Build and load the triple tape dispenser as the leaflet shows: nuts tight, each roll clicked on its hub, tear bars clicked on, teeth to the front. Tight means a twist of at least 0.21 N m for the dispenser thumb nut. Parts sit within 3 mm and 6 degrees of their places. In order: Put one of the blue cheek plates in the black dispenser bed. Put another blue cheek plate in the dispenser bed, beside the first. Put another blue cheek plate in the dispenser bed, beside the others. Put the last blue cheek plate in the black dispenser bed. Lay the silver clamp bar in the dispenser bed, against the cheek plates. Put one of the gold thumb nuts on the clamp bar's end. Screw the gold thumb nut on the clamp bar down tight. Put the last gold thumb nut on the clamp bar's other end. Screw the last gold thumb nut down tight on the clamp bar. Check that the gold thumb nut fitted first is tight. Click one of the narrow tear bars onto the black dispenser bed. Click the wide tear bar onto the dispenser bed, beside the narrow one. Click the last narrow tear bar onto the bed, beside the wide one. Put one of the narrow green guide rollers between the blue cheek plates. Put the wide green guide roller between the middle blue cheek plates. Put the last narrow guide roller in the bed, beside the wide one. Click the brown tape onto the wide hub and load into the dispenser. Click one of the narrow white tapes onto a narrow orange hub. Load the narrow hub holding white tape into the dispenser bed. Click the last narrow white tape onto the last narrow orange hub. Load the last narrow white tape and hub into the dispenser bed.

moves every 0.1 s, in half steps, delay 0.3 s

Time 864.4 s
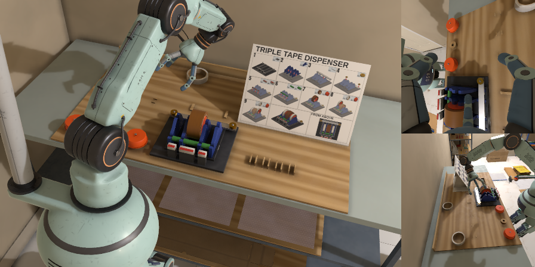C543 R478704548434573483557563553124t500430646i560535647m440535647e479619492

R449510544515478486500
R451512544515478486500
R451516543516480484500
R450520542514482484500
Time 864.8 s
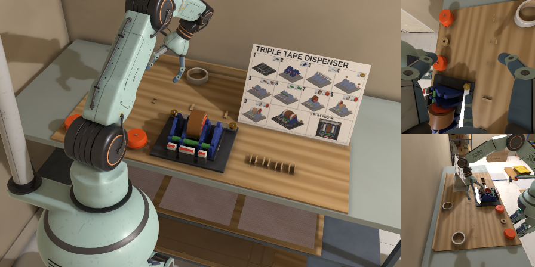C543 R467706557446582481552550570124t500430646i560535647m440535647e470618496

R447524543514482484500
R443530548514482484500
R442530552514482484500
R441528554514482484500
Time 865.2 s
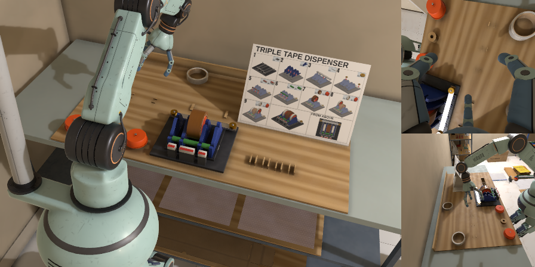C543 R457710567459590483545536582124t500430646i560535647m440535647e462619499

R440526551514484484500
R438530551514484484500
R440528551514482484500
R441528554514482484500
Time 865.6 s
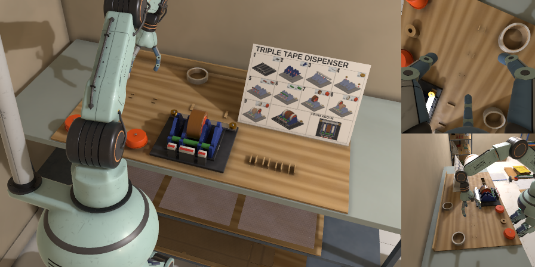C543 R444717578473596488536522591124t500430646i560535647m440535647e453623505

R441530554516482484500
R439532553516482484500
R442534552515482482500
R446540547514484484500
